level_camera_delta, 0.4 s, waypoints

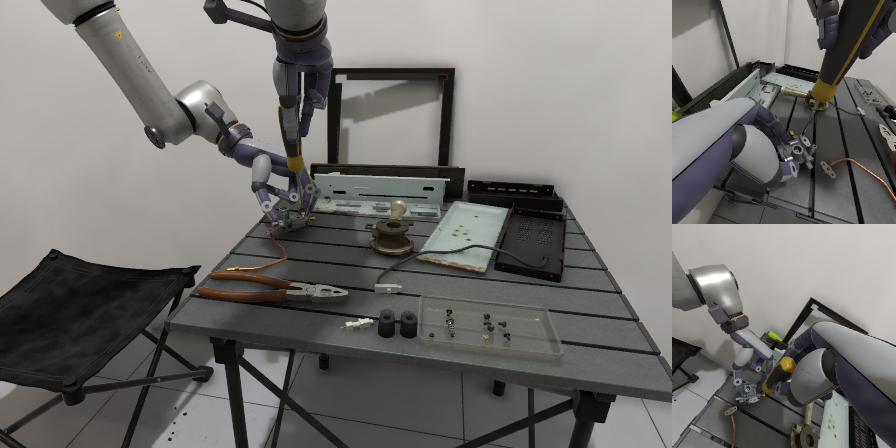R -62 143 668, -10 99 13, 18 -11 98, 13, tips 14 36 136, 24 69 138, 6 63 137, -11 28 71. L -82 297 710, 19 78 -59, -95 -1 -31, 30, tips 18 -29 136, 24 -74 137, 5 -78 137, -11 -28 70. Camera 320, 0 40 91, 100 1 0

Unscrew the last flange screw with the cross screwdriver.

R501502502500456495487t504522493i499481493m500499500r500500500 L499505498500500500485t494482494i501504499m499516494r500500500
